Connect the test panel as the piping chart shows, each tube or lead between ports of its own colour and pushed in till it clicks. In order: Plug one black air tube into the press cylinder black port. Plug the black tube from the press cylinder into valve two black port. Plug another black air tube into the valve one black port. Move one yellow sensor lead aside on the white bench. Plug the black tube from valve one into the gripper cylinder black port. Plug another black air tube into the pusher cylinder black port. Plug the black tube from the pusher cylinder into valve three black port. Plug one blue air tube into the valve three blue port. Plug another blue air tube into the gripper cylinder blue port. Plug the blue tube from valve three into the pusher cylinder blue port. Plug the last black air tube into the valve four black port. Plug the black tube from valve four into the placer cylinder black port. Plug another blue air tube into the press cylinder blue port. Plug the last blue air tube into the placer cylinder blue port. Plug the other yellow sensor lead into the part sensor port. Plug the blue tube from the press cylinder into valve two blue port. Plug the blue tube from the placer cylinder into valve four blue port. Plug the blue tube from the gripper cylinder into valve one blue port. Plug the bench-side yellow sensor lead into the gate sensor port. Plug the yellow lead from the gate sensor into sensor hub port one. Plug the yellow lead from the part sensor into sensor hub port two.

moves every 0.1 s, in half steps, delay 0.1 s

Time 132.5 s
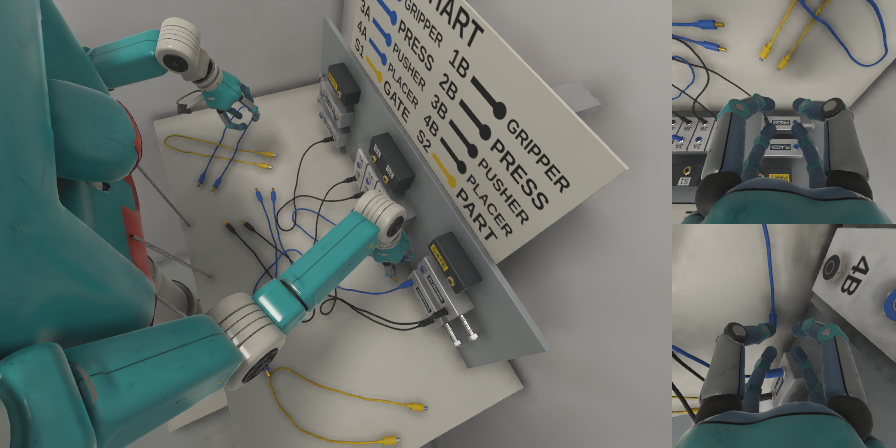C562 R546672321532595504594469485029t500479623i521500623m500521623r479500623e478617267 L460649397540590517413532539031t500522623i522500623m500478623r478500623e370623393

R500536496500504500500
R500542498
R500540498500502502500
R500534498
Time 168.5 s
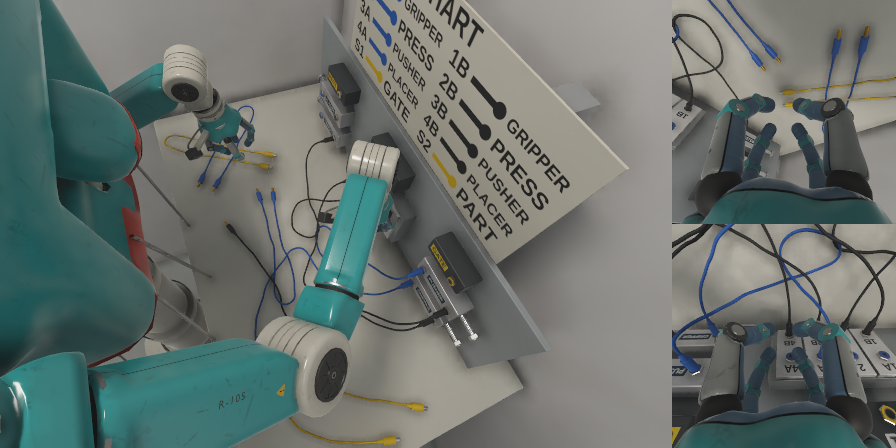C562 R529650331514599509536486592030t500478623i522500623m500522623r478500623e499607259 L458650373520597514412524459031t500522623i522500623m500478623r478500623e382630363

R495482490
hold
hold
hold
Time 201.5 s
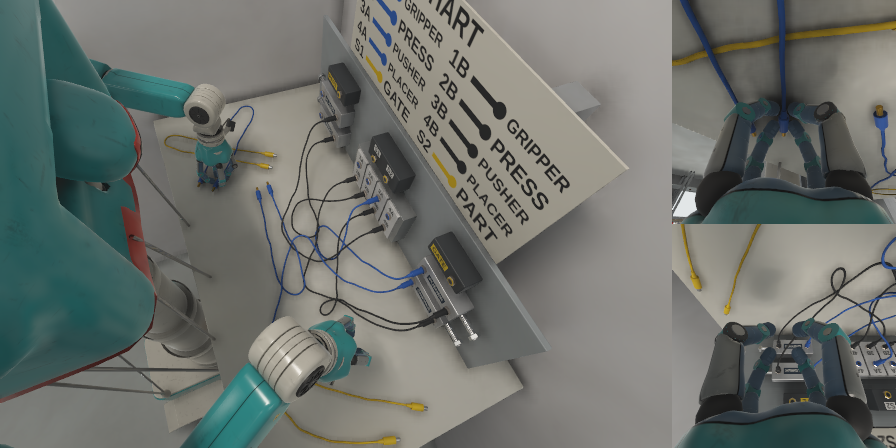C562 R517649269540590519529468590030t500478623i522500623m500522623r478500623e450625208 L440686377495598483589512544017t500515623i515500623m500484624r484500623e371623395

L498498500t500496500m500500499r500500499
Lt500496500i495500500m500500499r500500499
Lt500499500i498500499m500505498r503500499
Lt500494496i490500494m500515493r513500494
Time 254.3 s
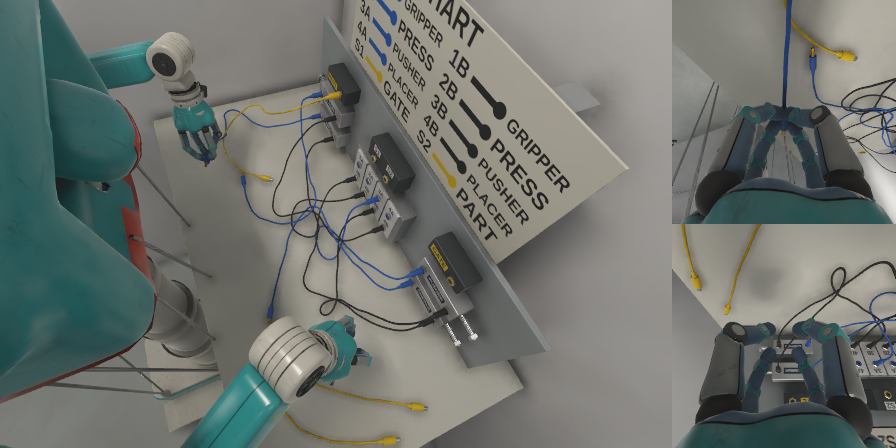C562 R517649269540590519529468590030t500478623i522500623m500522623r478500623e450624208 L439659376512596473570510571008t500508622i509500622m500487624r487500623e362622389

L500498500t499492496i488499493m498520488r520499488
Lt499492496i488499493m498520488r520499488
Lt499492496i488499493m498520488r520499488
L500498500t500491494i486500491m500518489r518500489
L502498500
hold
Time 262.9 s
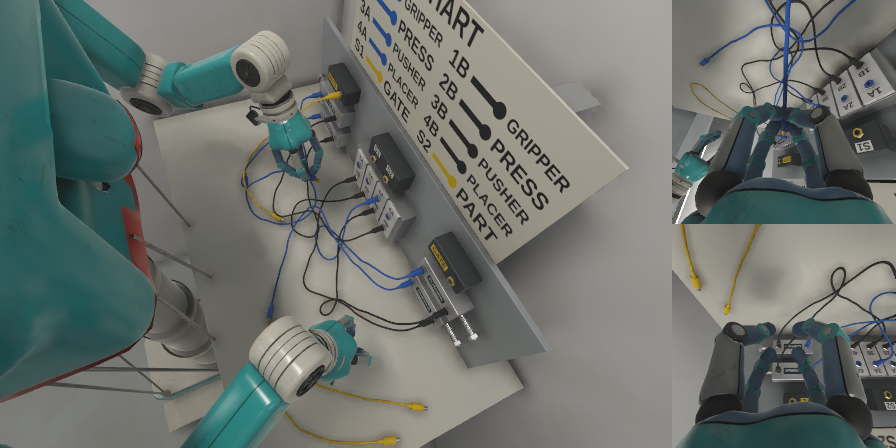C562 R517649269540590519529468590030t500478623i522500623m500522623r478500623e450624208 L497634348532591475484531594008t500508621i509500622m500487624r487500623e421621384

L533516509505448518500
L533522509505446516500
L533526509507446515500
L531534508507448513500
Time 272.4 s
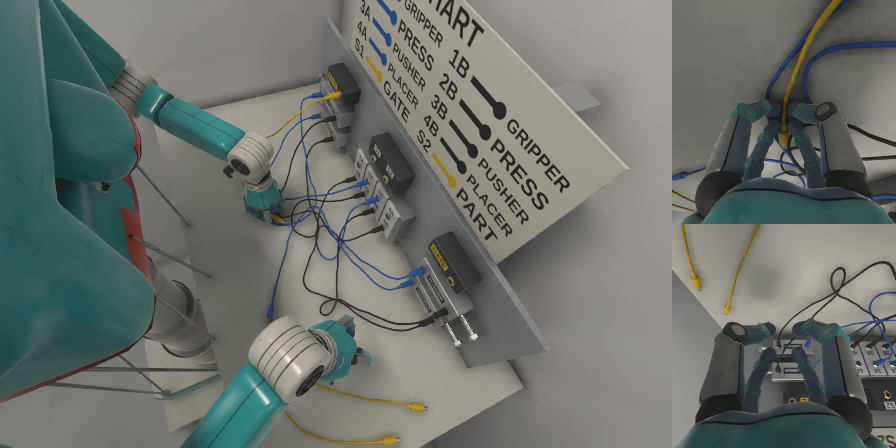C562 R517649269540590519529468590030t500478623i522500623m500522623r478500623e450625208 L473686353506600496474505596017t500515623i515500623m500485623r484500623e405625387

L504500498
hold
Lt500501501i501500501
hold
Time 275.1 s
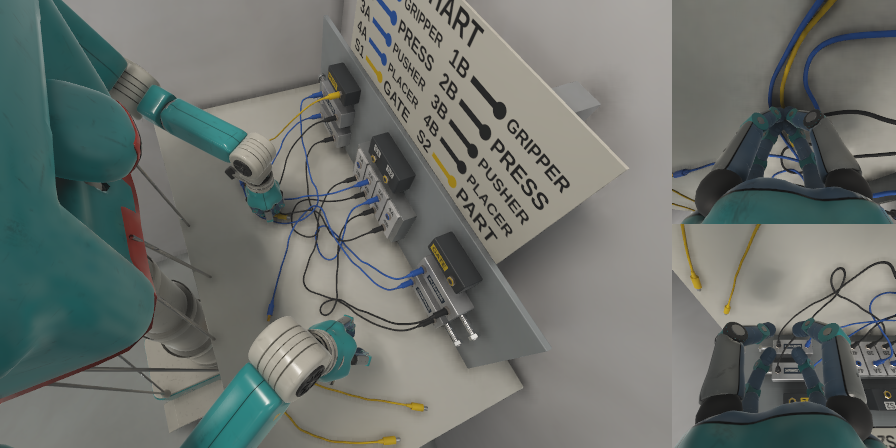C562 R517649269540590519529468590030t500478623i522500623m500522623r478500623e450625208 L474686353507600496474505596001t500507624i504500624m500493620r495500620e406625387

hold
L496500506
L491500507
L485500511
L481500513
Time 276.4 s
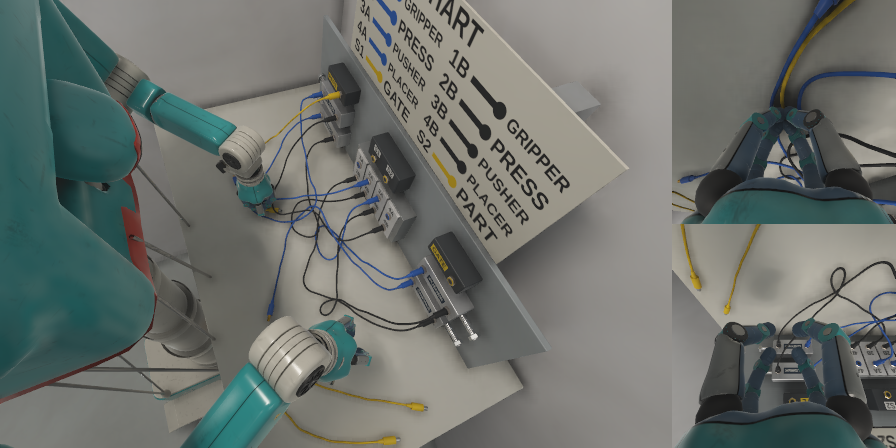C562 R517649269540590519529468590030t500478623i522500623m500522623r478500623e450625208 L469686357507600496474505596001t500507624i504500624m500493620r495500620e400625390

L498500500t500480487
L500498500t500488491i485500487m500511493r510500492
Lt500503497i503500496m500497500r495500500
Lt500513499i516500499m500487503r484500503
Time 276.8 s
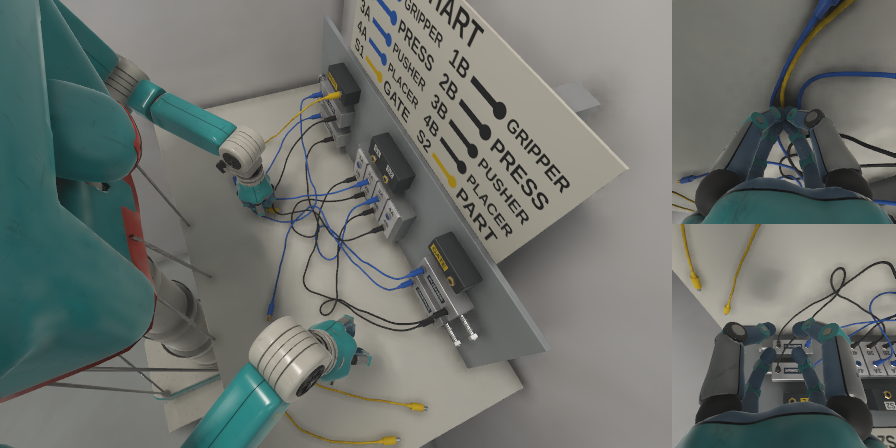C562 R517649269540590519529468590030t500478623i522500623m500522623r478500623e450625208 L469686357506600496474505596002t500508624i505500624m500493620r495500620e401625390

Lt500515500i518500500m500486503r482500504
Lr485500503
Lt500505500i508500501r489500502
L500498498498500498500t500501500r491500501
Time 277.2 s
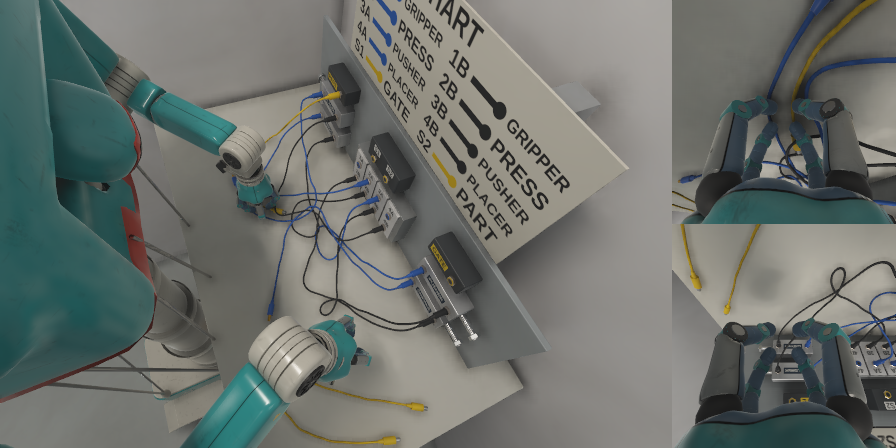C562 R517649269540590519529468590030t500478623i522500623m500522623r478500623e450625208 L469686356506600496474505596028t500522623i520500622m500480623r481500622e401625390

L504498498496500496500i503500501r493500501
L506498496494500494500
L506500494495500492500i502500501r496500501
L506500494495500490500t500497499i495500499m500506498r504500499
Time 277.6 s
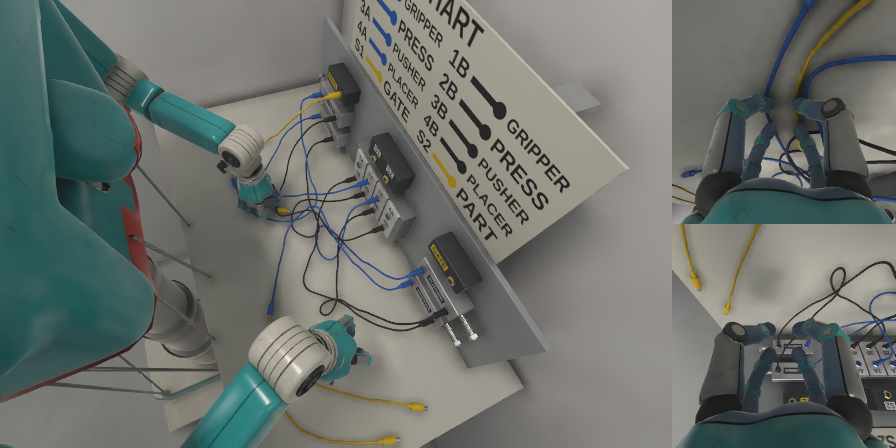C562 R517649269540590519529468590030t500478623i522500623m500522623r478500623e450625208 L470685356510599493474509596030t500522623i522500623m500479623r475500623e400625391

L506500496495500492500t500492496i488500495m500513494r513500495
L504500498496500494500t500487494i481500491m500519490r521500491
L502500498t500503501i503500501m500495502r500500501
Li509500504
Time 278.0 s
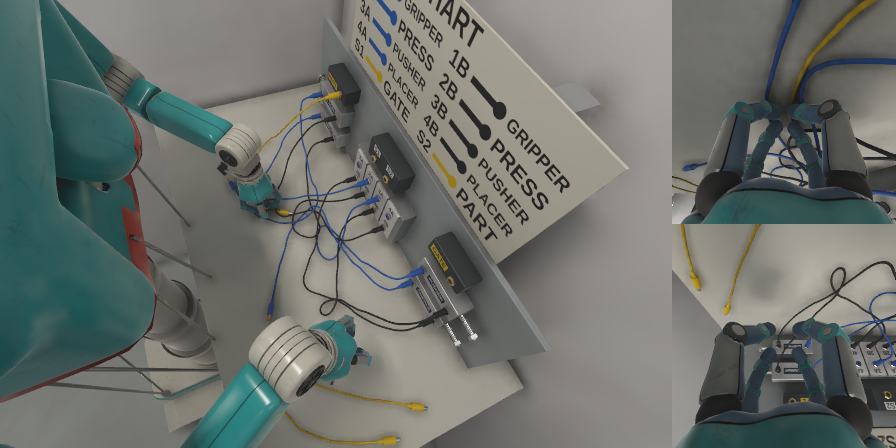C562 R517649269540590519529468590030t500478623i522500623m500522623r478500623e450625208 L471686355515598491475513596007t500513619i510500618m500492617r488500618e398625391

hold
L500498500t500505502
Lt500505503
Li502500501
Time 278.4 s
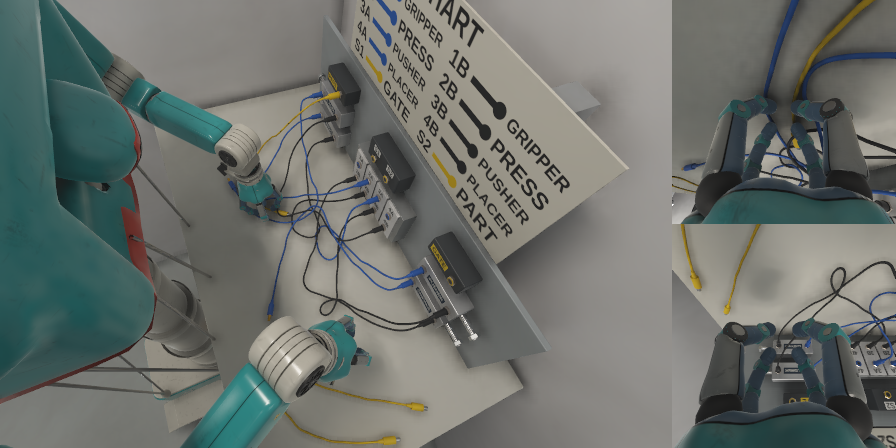C562 R517649269540590519529468590030t500478623i522500623m500522623r478500623e450625208 L471686355515598491475513596027t500520622i520500622m500479623r479500623e398626391

Lt500504502i502500501
Li502500501
Lt500504502i502500501
L498498500
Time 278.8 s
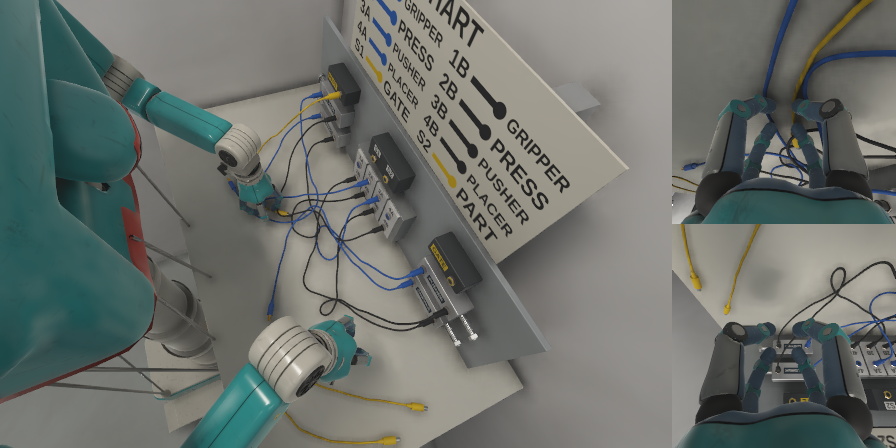C562 R517649269540590519529468590030t500478623i522500623m500522623r478500623e450625208 L471685355515598491475513596028t500521623i521500623m500479623r479500623e398626391

Lt500505502i502500501
L498498500t500504501i501500500
L500494500
L500474500498500502500i500500499
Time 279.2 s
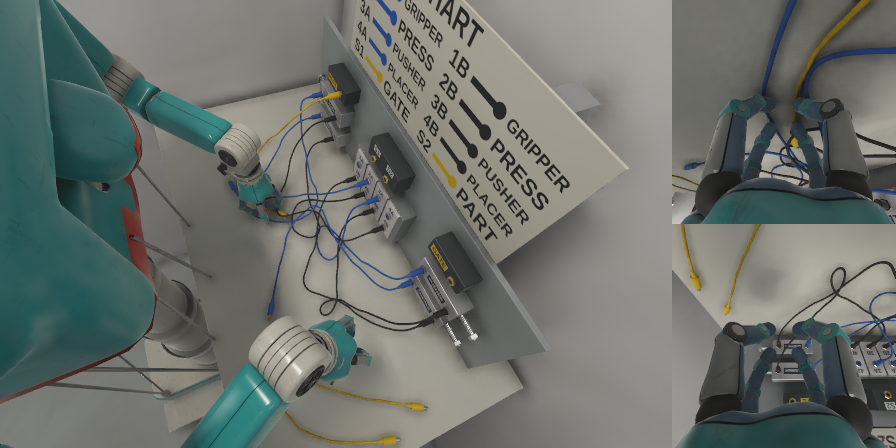C562 R517649269540590519529468590030t500478623i522500623m500522623r478500623e450625208 L471685355515598491475513596031t500523624i522500624m500479623r479500623e398626391

L500452500t500502500
L504426500496500504500t500498499e510496507
L506410500493500508500t500497499
L506416496499502510500
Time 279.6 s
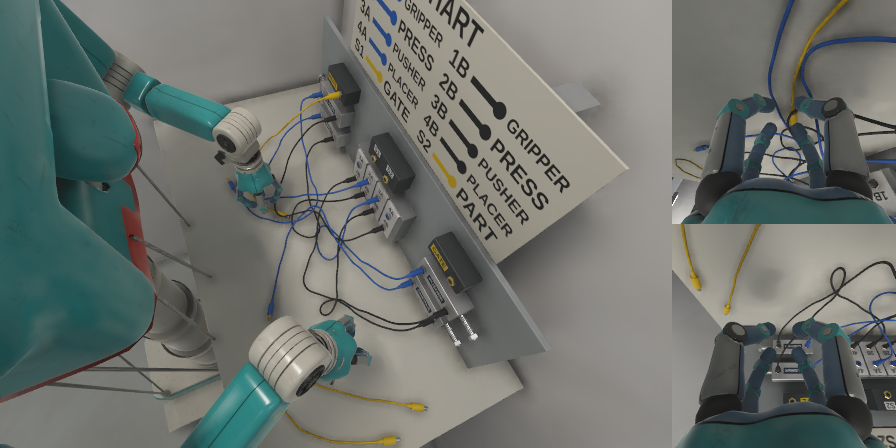C562 R517649269540590519529468590030t500478623i522500623m500522623r478500623e450625208 L472673355513598488474515596032t500524624i522500623m500479623r479500623e399625392

L506440494507502511500
L507478492513500509500
L505512492515500509500
L500520494511500507500
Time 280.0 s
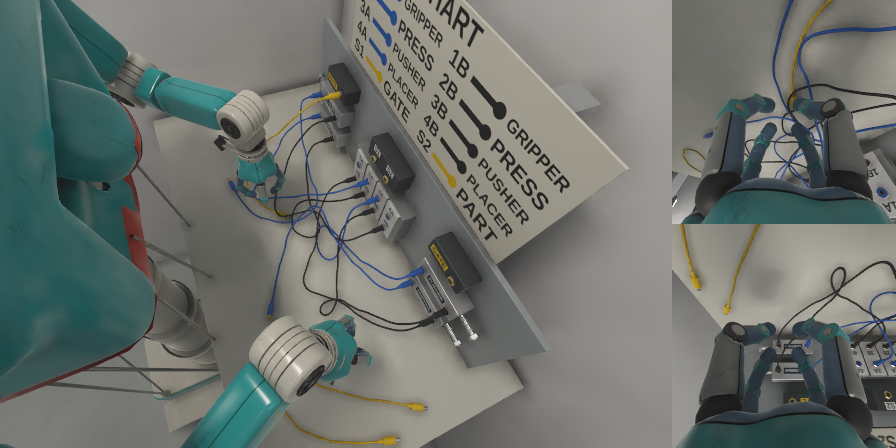C562 R517649269540590519529468590030t500478623i522500623m500522623r478500623e450625208 L473664354506600494474508596030t500522623i522500623m500479623r479500623e406624392

L500510496506500504500
hold
hold
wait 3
L500490500500500498500
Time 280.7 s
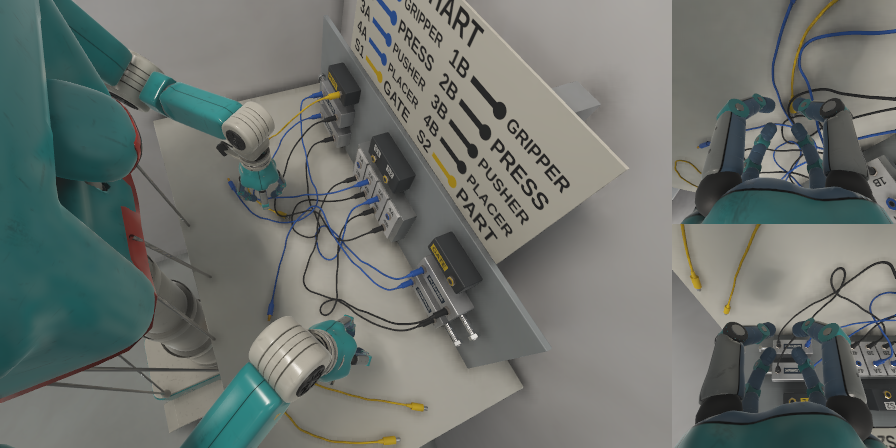C562 R517649269540590519529468590030t500478623i522500623m500522623r478500623e450625208 L473667353503600498474503597030t500522623i522500623m500479623r479500623e409623391

L498480500498500496500
L496458502495498488500
L492440503489494481500
L487436507486478477500
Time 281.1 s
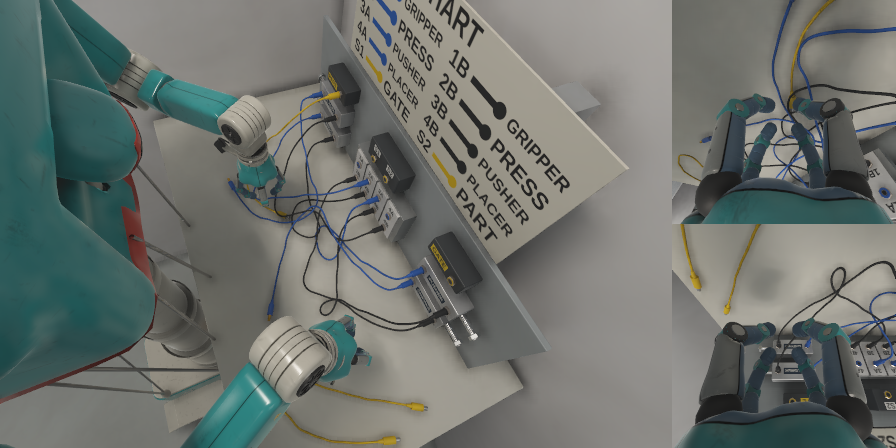C562 R517649269540590519529468590030t500478623i522500623m500522623r478500623e450625208 L473662354507600496474506596030t500522623i522500623m500479623r479500623e408623392

L483442511482462475500
L481452513482454478500e429516480
L479462514481448482500
L479470514481446486500
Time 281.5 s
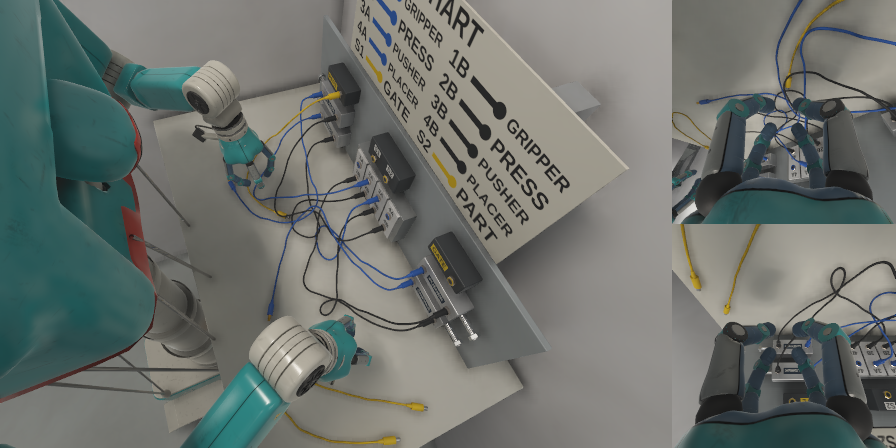C562 R517649269540590519529468590030t500478623i522500623m500522623r478500623e450625208 L470650356526596488454523586030t500522623i522500623m500479623r479500623e395626391

L479478516481446490500
L479484516480444494500
L477488516480444496500
L477492516480444498500
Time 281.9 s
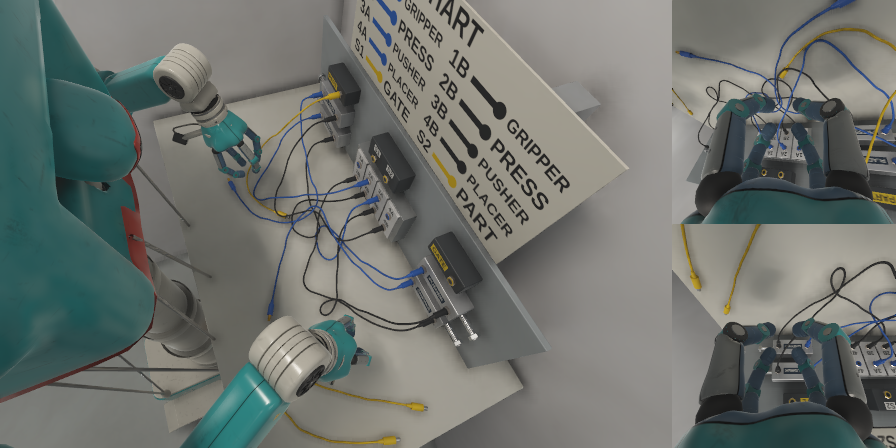C562 R517649269540590519529468590030t500478623i522500623m500522623r478500623e450625208 L466645359538592488427538556030t500522623i522500623m500479623r479500623e383628383

L477498518480444500500
L477504518482444505500e465502437
L477506518481442507500
L477510516481442509500
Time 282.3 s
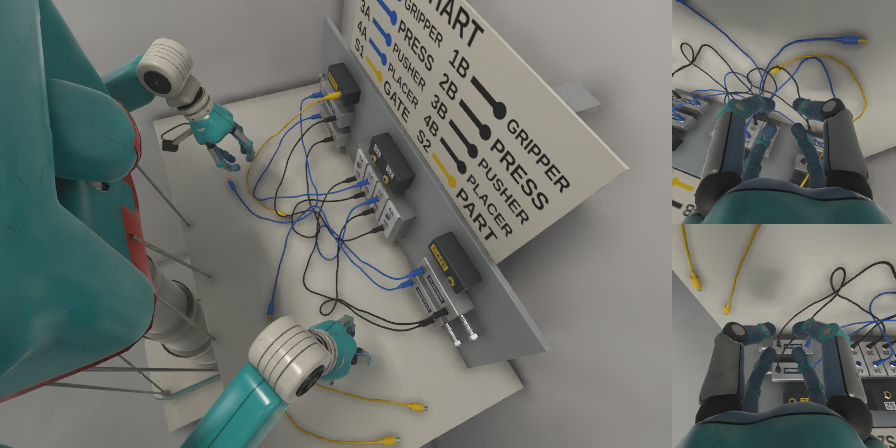C562 R517649269540590519529468590030t500478623i522500623m500522623r478500623e450625208 L461645364542590491411543515030t500522623i522500623m500479623r479500623e373628372

L479514516483444511500
L481520517485444513500
L481522515487444513500
L481524513487444515500
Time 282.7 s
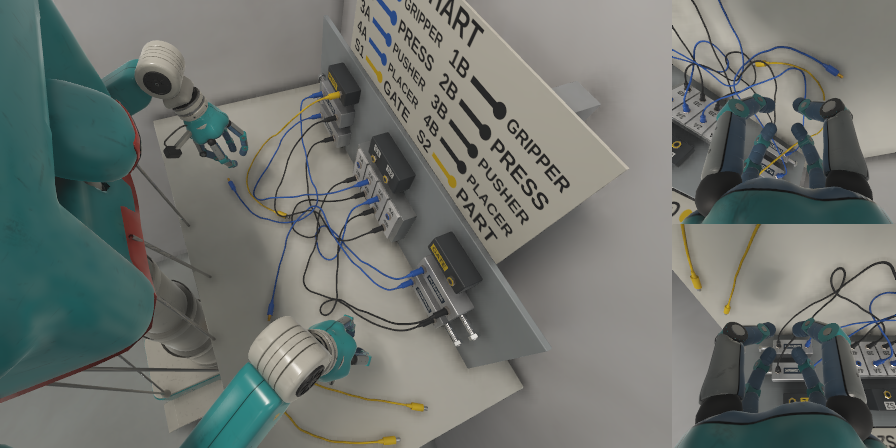C562 R517649269540590519529468590030t500478623i522500623m500522623r478500623e450625208 L456648368538593496411535471030t500522623i522500623m500479623r479500623e371628359

L481528513489444517500
L485532513491444517500
L485534513492444519500e520496470
L487538511492446519500e521500488
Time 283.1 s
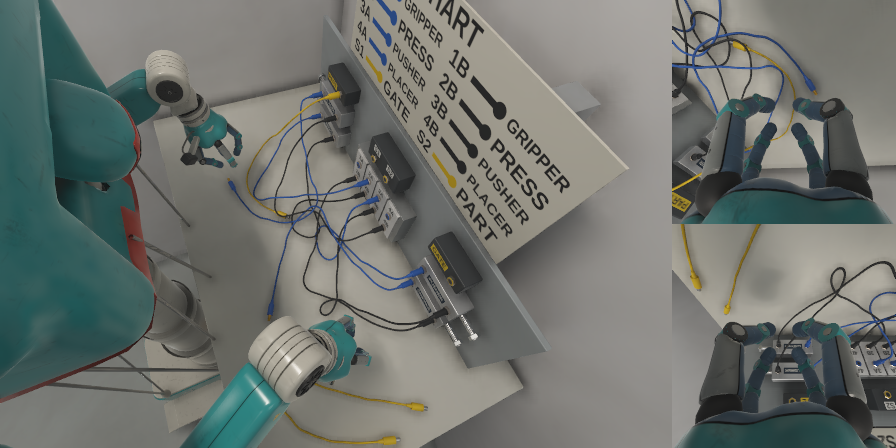C562 R517649269540590519529468590030t500478623i522500623m500522623r478500623e450625208 L452655371527596501428521433030t500522623i522500623m500479623r479500623e373626348

L489540511494448522500e522504500
L491542509496448522500e524504506
L493542508498452522500e525506510
L496540504501462518500e521506514
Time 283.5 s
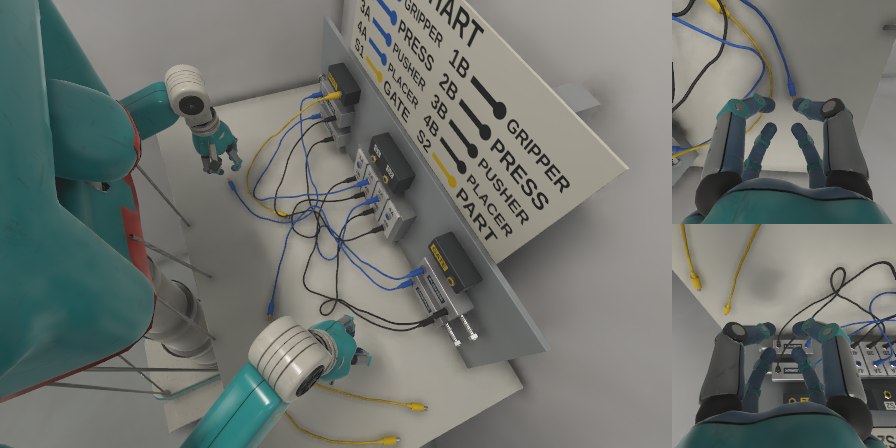C562 R517649269540590519529468590030t500478623i522500623m500522623r478500623e450624208 L449664373510599504458508410030t500522623i522500623m500479623r479500623e378627347

L498532502501474516500e519504510
L498520502501486510500
L500510500
hold
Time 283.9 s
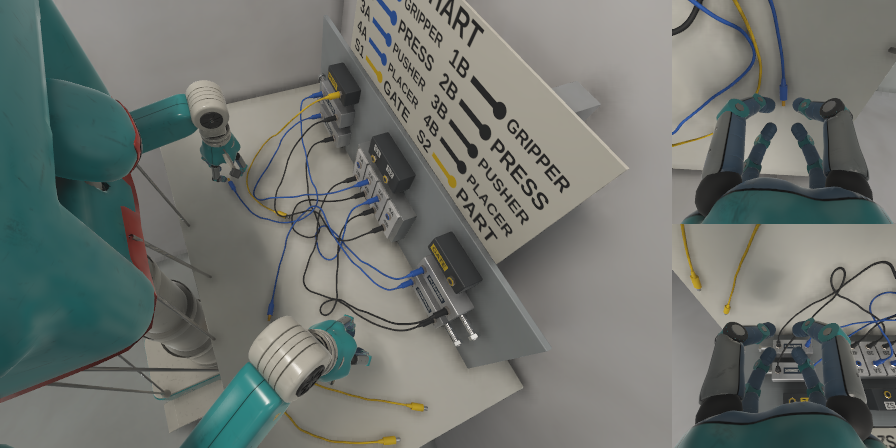C562 R517649269540590519529468590030t500478623i522500623m500522623r478500623e450624208 L448672374497600505477504403030t500522623i522500623m500479623r479500623e382628348

hold
hold
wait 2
L502510496504500502500
L505526492508502505500
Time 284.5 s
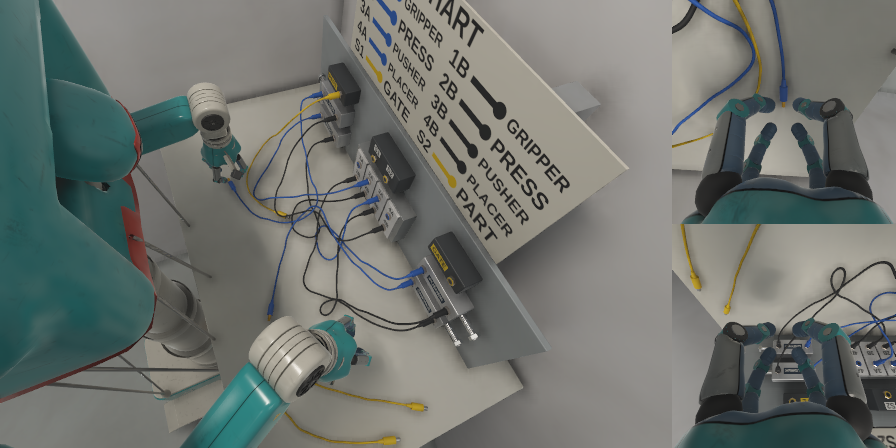C562 R517649269540590519529468590030t500478623i522500623m500522623r478500623e450624208 L448672374497600505477504403030t500522623i522500623m500479623r479500623e382628348

L507538489510502505500
L507544489512502505500
L505540490508502505500
L502534494504500502500
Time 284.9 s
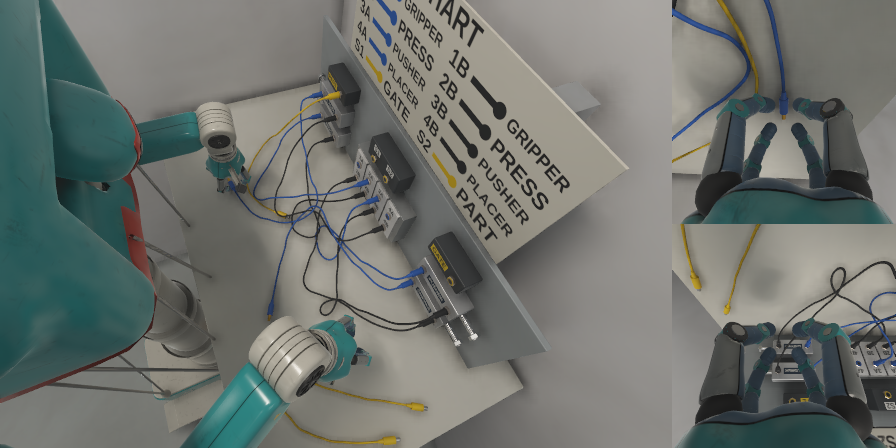C562 R517649269540590519529468590030t500478623i522500623m500522623r478500623e450624208 L450680372493599512476510403030t500522623i522500623m500479623r479500623e383628348

L502522498502500500500
L500512500
hold
hold
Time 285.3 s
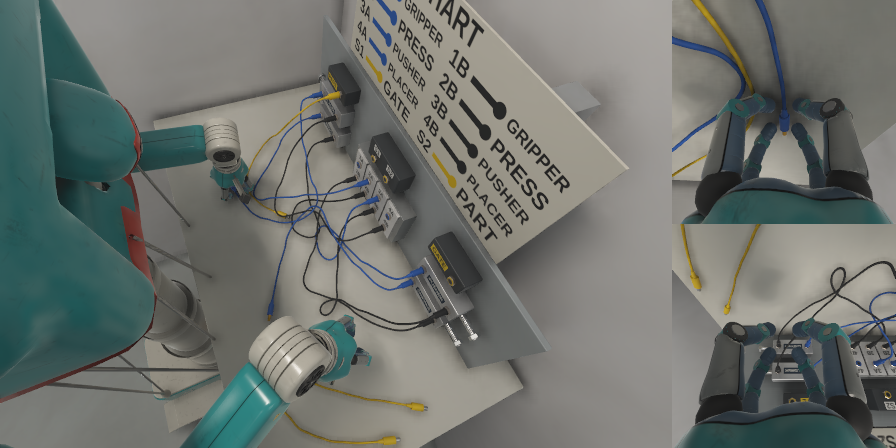C562 R517649269540590519529468590030t500478623i522500623m500522623r478500623e450624208 L450686371492599514475512404030t500522623i522500623m500479623r479500623e384628348

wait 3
Lt500496500i496500500m500505500r504500500
L498500500
Lt500496500m500505500r504500500
L498498500t500496500i496500500m500506499r504500500
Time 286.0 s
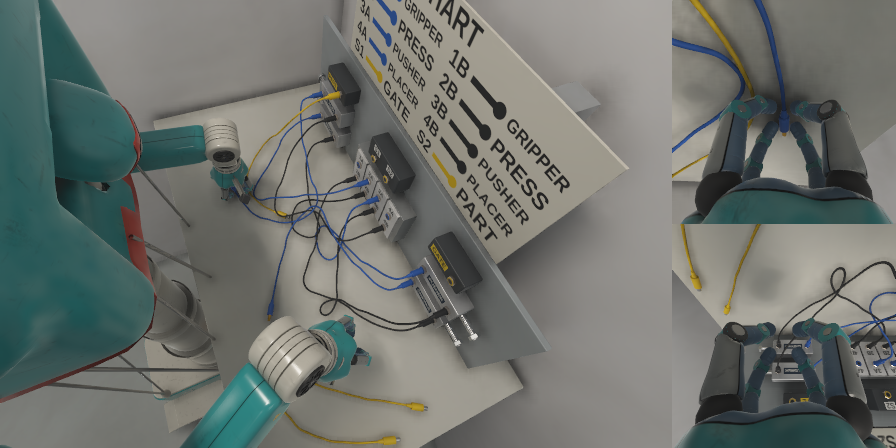C562 R517649269540590519529468590030t500478623i522500623m500522623r478500623e450625208 L450686371492599514475512404022t500518623i519500623m500482623r481500623e384628348

Lt500496500i496500500r504500500
Lt500496500i496500500m500505500r504500500
Lt500496500i496500500m500504500r505500500
Lt500496500i496500500m500499500r499500500
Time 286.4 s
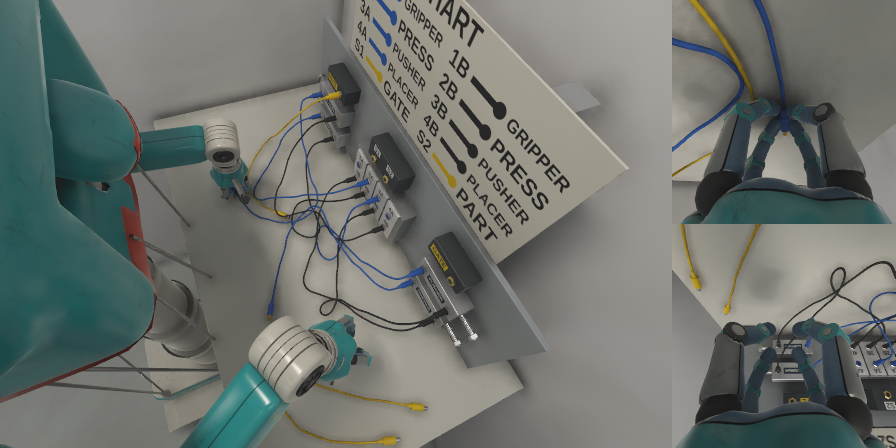C562 R517649269540590519529468590030t500478623i522500623m500522623r478500623e450625208 L450686371492599514475512404013t500513623i515500623m500487623r485500623e384628348

Lt500496500i496500500
Lt500501500i495500500
Lt500499499i499500499m500502499r502500499
Lt500494497i492500496m500510496r511500496
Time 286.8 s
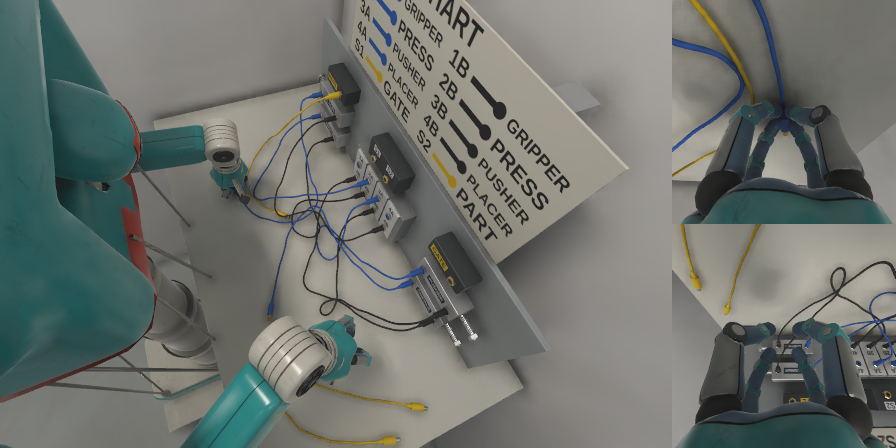C562 R517649269540590519529468590030t500478623i522500623m500522623r478500623e450624208 L450686371492599514475512404013t500512623i512500624m500485623r484500623e384628348

hold
Lr509500496
Lt500495497i492500496m500510495r510500495
L500492500t500494497i491500495m500512494r512500494
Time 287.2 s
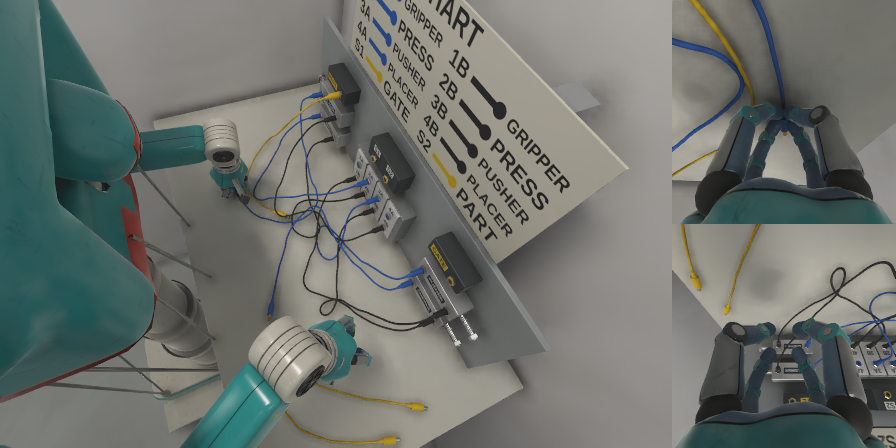C562 R517649269540590519529468590030t500478623i522500623m500522623r478500623e450624208 L450686371492599514475512404009t500509622i510500622m500487623r486500623e384628348

L498482500500500498500t500493496i490500494m500513493r513500493
L500458498499506492500t500493497i490500494m500514493r514500493
L504434496495512484500t500493496i488500493m500515492r515500492
L509416491494518475500t500492496m500517491r517500491e468498503
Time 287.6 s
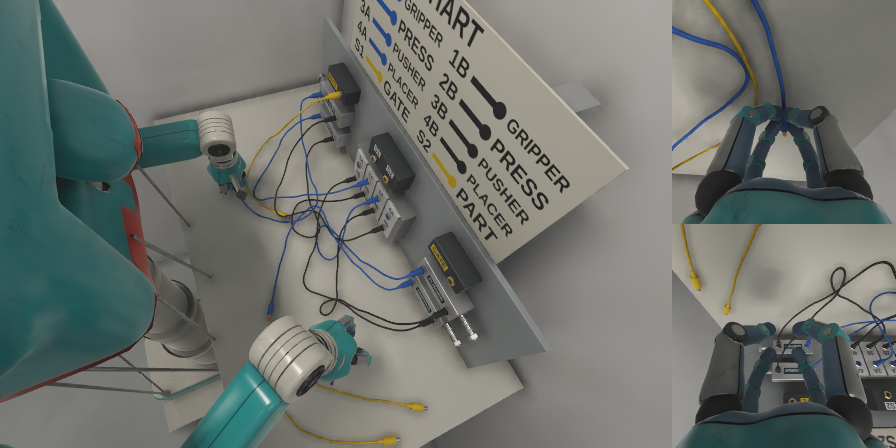C562 R517649269540590519529468590030t500478623i522500623m500522623r478500623e450625208 L450679371497599514473512404007t500507621i509500622m500487623r486500623e382627347

L515410487494524471500t500491495i486500492m500518490r518500490
L521412484494530469500t500491494i485500490m500519489r519500489
L530418480495532467500t500490494i484500490m500520488r520500488
L536424475496534470500t500489493i483500488m500521486r521500487
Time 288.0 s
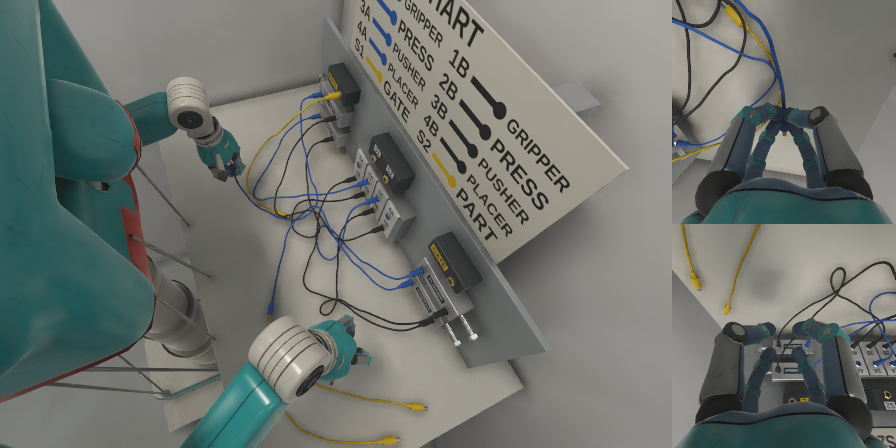C562 R517649269540590519529468590030t500478623i522500623m500522623r478500623e450625208 L455661367520598507458515410007t500507621i509500622m500487623r486500623e376627348

L542430471498536472500t500488492i482500487m500522485r522500486
L551436468500536472500t500487492i480500487m500524485r524500485
L557442466502536474500
L563450463504538478500
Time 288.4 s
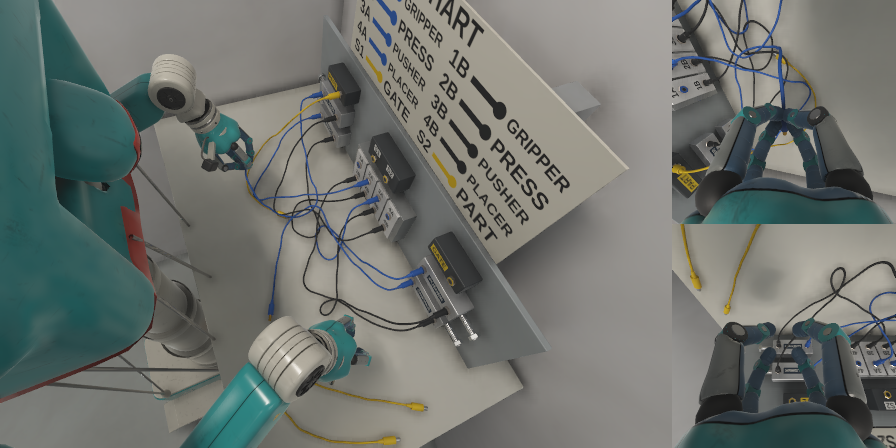C562 R517649269540590519529468590030t500478623i522500623m500522623r478500623e450625208 L465646361541591498440526424006t500506621i508500622m500487623r486500623e377628352

L569458461506540480500
L574466458507542485500i480500486m500525484
L576476456509542489500
L578484456511540491500
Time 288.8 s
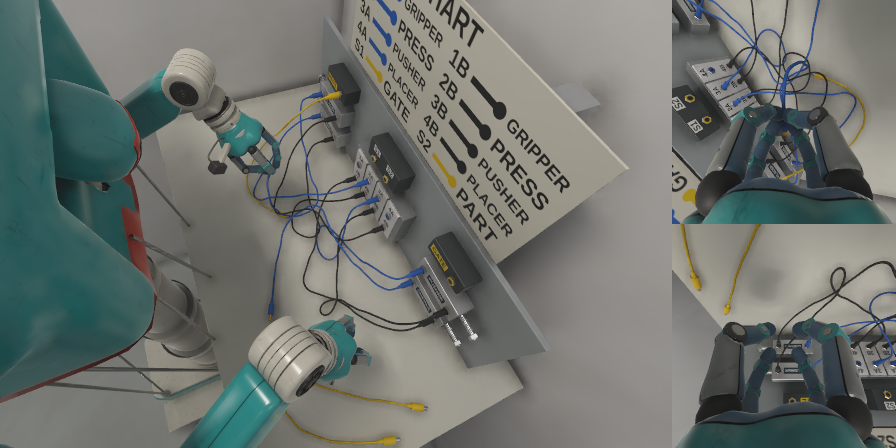C562 R517649269540590519529468590030t500478623i522500623m500522623r478500623e450625208 L480638352551585488425538446006t500506621i508500622m500487624r486500623e389630358

L580492456510540495500
L582500456510542499500
L580510458512542503500
L577518462512542505500
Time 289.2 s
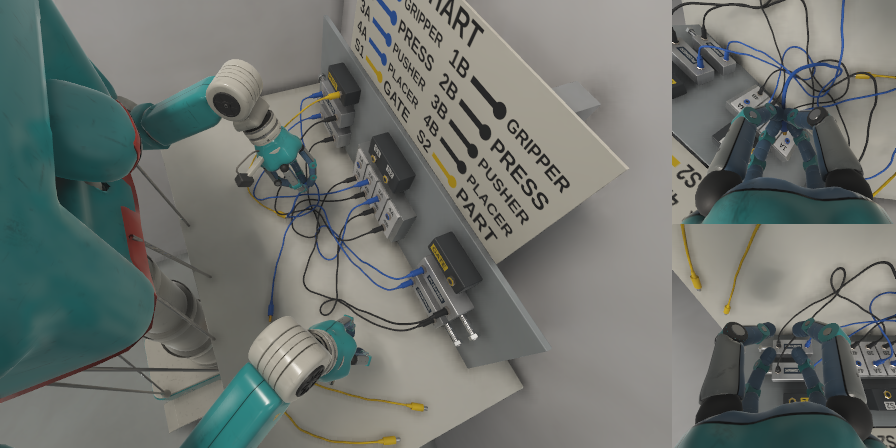C562 R517649269540590519529468590030t500478623i522500623m500522623r478500623e450625208 L498638342548585480413543475006t500506621i508500622m500487624r486500623e407628363

L575524462511544507500
L571532467511544509500e591458537
L568538473511542511500e589450537
L559542485509536509500e577452518
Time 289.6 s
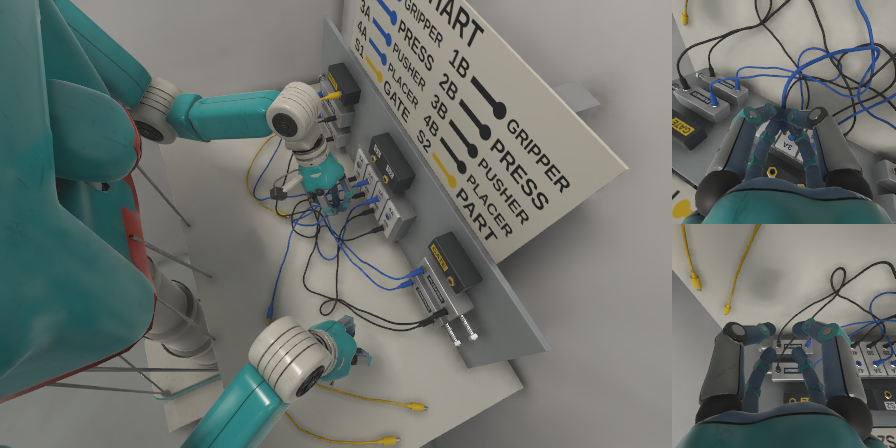C562 R517649269540590519529468590030t500478623i522500623m500522623r478500623e450625208 L514645334535590474408538509006t500506621i508500622m500487624r486500623e427620368

L551542490508532507500
L538536497506524504500
L528528502504516502500
L516518505502510500500
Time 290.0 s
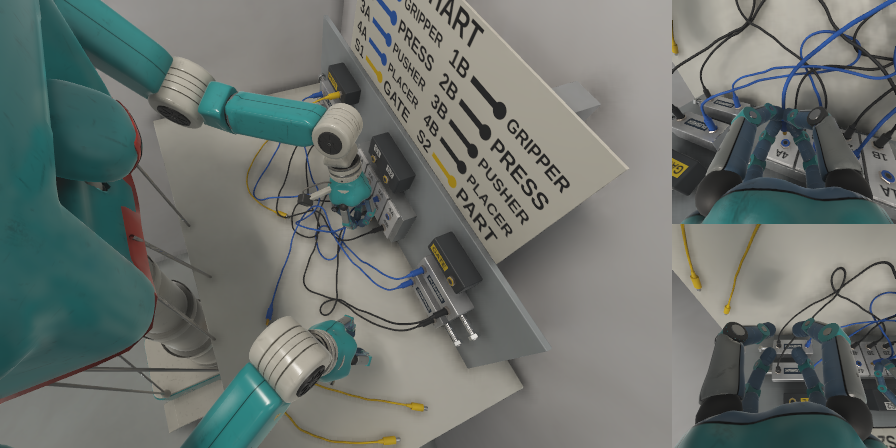C562 R517649269540590519529468590030t500478623i522500623m500522623r478500623e450624208 L523653332526593473410533529006t500506621i508500622m500487624r486500623e441611370

L508508505
hold
hold
hold
hold
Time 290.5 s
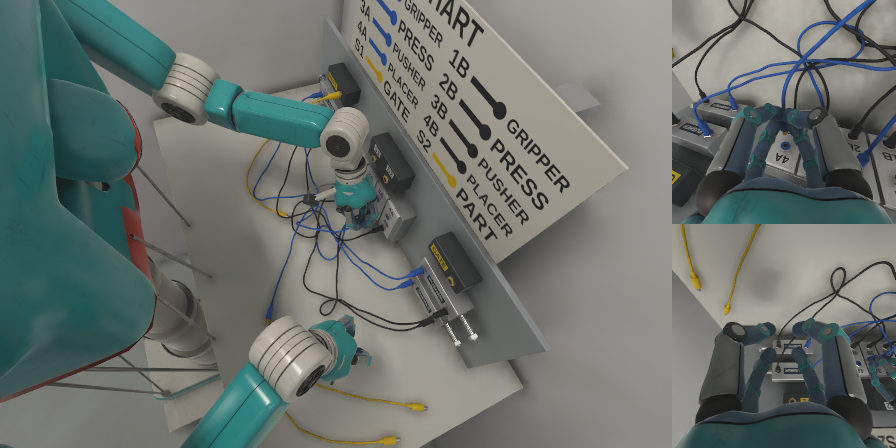C562 R517649269540590519529468590030t500478623i522500623m500522623r478500623e450625208 L526655332524593473411533533006t500506621i508500622m500487624r486500623e444608370

hold
L508498503500498496500
L517498507503494492500
L525498510503494492500
L525500508502494494500
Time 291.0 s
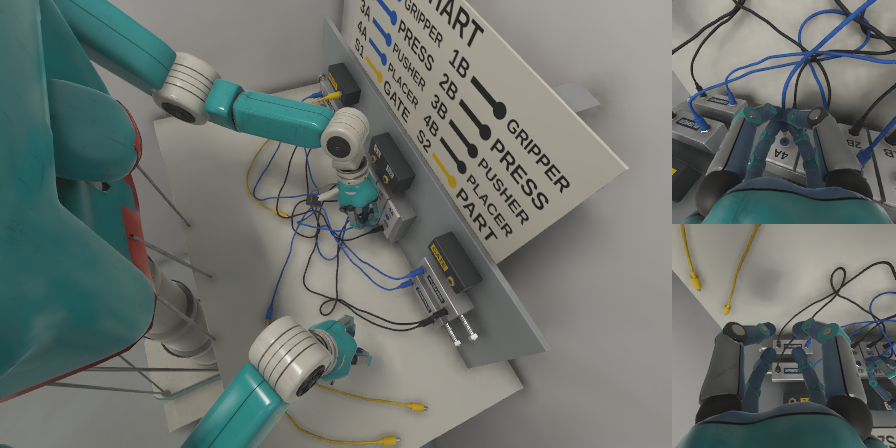C562 R517649269540590519529468590030t500478623i522500623m500522623r478500623e450625208 L528656334528592474412535531006t500506621i508500622m500487624r486500623e444608370

L522502506500496496500
L518502503500498496500
L512500505
L508496505
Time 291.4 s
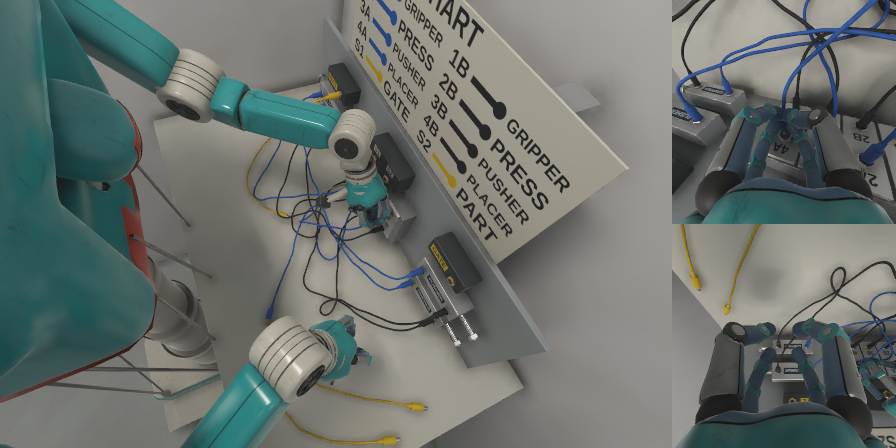C562 R517649269540590519529468590030t500478623i522500623m500522623r478500623e450625208 L533657335531592476412538529006t500506621i508500622m500487624r486500623e447606369

hold
hold
hold
hold
L506498502
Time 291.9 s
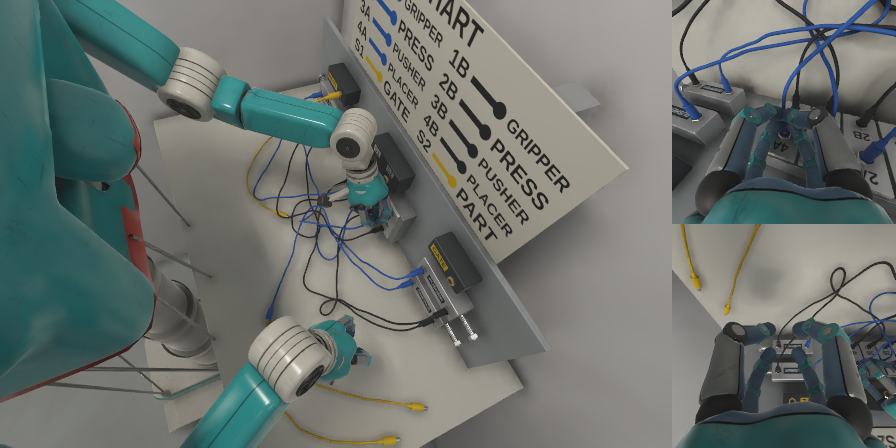C562 R517649269540590519529468590030t500478623i522500623m500522623r478500623e450625208 L533656335531592476412538529006t500506621i508500622m500487624r486500623e447605369

L512496505
L515496507
L517496507
L519496510
